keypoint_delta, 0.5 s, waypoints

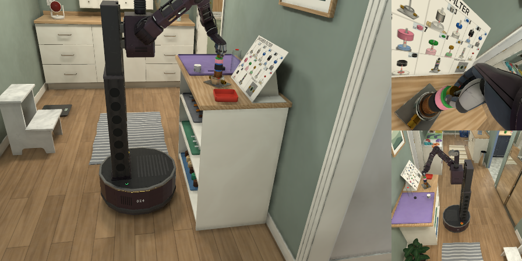R 158 428 1764, 0 100 0, 79 0 -62, 19, tips 18 25 103, 14 57 104, 0 56 103, -9 34 52, -18 33 48. Base. Camera 1463, 2 46 89, 100 -5 0

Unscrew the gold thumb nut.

R498500497506499464489499538t493531485i504482495m504485494r500500497l500500497 B500500500
